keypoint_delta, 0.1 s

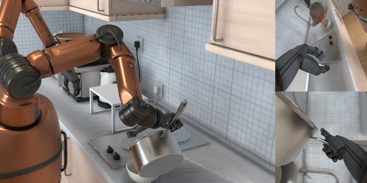R 149 525 1090, 66 75 -5, 37 -27 89, 0, tips 54 80 67, 19 35 53, 4 35 50, -10 35 46. L -295 548 1570, 0 100 0, -86 0 51, 24, tips 13 -21 104, 20 -58 105, 5 -57 105, -8 -34 55. Camera 776, 0 32 95, 100 -1 0

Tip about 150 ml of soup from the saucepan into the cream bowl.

R499495502499501498499501498t499500500i500502496m500502497r500501498 L499500500504500498497500502t500500500i500499500m500500500r500500499
